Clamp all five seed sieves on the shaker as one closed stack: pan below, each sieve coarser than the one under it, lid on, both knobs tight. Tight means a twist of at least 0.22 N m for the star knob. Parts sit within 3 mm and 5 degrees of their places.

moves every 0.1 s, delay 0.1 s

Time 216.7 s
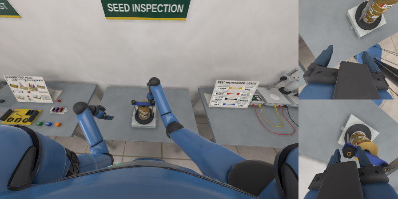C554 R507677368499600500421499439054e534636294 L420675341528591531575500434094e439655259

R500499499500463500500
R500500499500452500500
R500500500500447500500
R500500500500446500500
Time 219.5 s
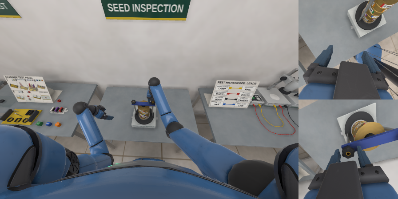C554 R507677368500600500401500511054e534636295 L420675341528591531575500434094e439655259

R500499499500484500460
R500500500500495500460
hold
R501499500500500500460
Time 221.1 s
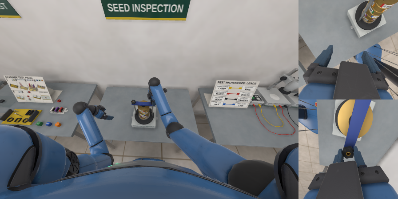C554 R507677367500600500481500598034e534636294 L420675341528591531575500434094e439655259

R499499501500550500500
R499499502500550500500
R499499502500550500500
R499499502500550500500
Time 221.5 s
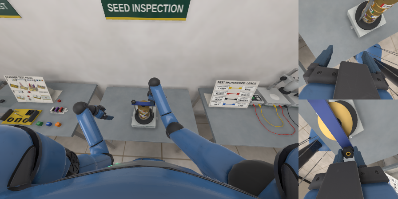C554 R507677367500600500546500589034e534636294 L420675341528591531575500434094e439655260

R499499503500550500500
R499499503500550500500
R499499503500550500500
R500499503500550500500
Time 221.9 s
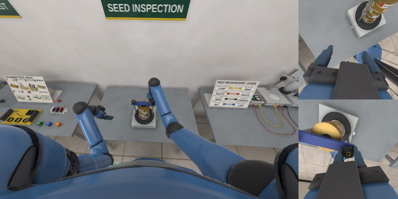C554 R507677367500600500595500532034e534636295 L420675341528591531575500434094e439655260

R500499503500550500500
R500499503500550500500
R500499503500550500500
R501500503500550500500
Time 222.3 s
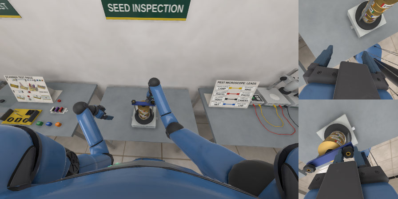C554 R507677367500600500586500449034e534636294 L420675341528591531575500434094e440655260

R501500503500550500500
R501500503500550500500
R501500503500550500500
R502500502500550500500
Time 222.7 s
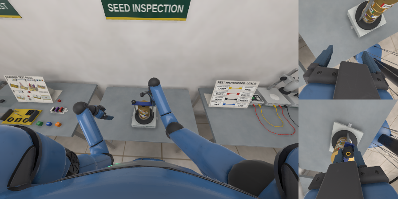C554 R507677367500600500527500404034e534636295 L420675341528591531575500434094e440655260

R502500502500550500500
R502499502500550500500
R502499502500550500500
R501499501500548500500
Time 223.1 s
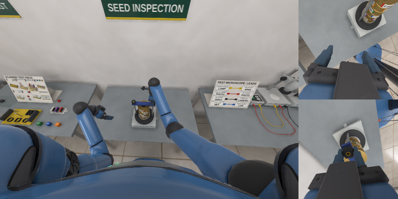C554 R507677367500600500461500408034e534636294 L420675341528591531575499434094e440655259

R501499501500540500500
R501499501500529500500
R501499501500515500500
hold
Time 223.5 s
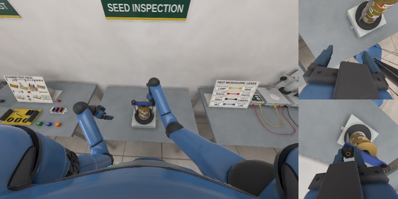C554 R507677368500600500420500441034e534636294 L420675341528591531575500434094e439655259

hold
R501499501500500500520
hold
hold
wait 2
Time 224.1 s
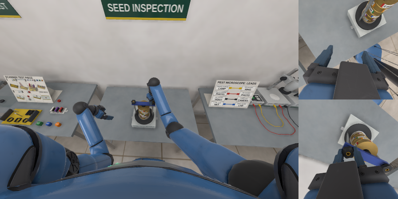C554 R507677368500600500419500442046e534636295 L420675341528591531575500434094e440655259

hold
R500500499500498500500
R500500499500488500500
R500500499500476500500
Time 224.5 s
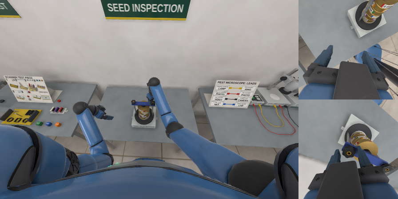C554 R507677368500600500423500436054e534636294 L420675341528591531575500434094e439655259

R500500499500463500500
R500500500500452500500
R500500500500447500500
R500500500500447500500
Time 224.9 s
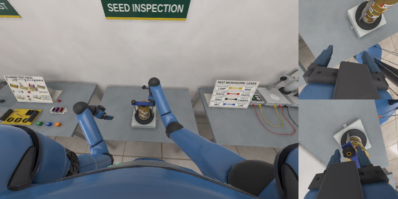C554 R507677368500600500471500404054e534636294 L420675341528591531575500434094e439655259

R500499499500447500500
R500499500500446500500
R500500500500446500500
R501500500500447500500
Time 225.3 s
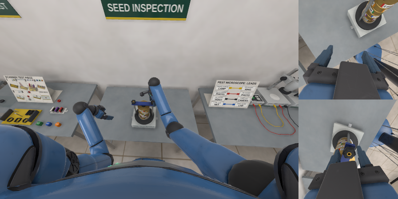C554 R507677368500600500550500414054e534636294 L420675341528591531575500434094e439655259

R501500499500447500500
R500500499500447500500
R500500500500447500500
R500499500500446500500
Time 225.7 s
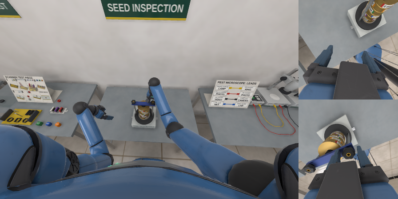C554 R507677368500600500599500488054e534636294 L420675341528591531575500434094e439655259

R500499500500446500500
R500500500500447500500
R500500500500447500500
R500500499500446500500
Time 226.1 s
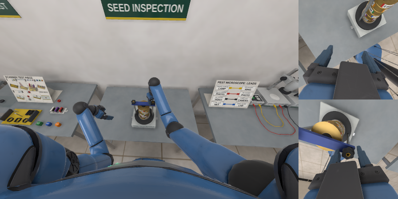C554 R507677368500600500583500556054e534636295 L420675341528591531575500434094e439655259

R500499499500446500500
R500499500500447500500
R500499500501447500500
R500500500501447500500
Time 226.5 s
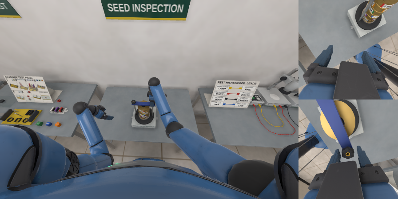C554 R507677368500600500515500599054e534636295 L420675341528591531575500434094e439655259

R500500500500446500500
R500500500500446500500
R500500500500447500500
R500500499500447500500
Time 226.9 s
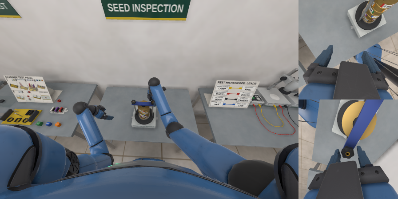C554 R507677368500600500430500571054e534636294 L420675341528591531575500434094e439655259

R500499499500446500500
R500499500500448500500
R500499500500458500500
R500500500500470500460
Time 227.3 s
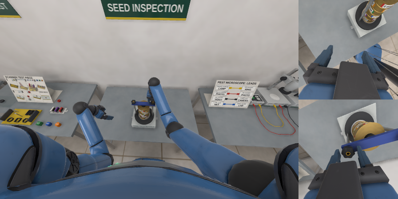C554 R507677368500600500400500504054e534636294 L420675341528591531575500434094e439655259

R500500500500484500460
R500500500500495500460
hold
R500499500500501500460
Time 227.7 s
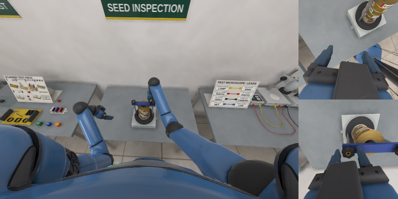C554 R507677368500600500401500490040e534636294 L420675341528591531575500434094e439655259

R500499500500501500460
R500499500500502500500
R500499500500511500500
R500499500500522500500
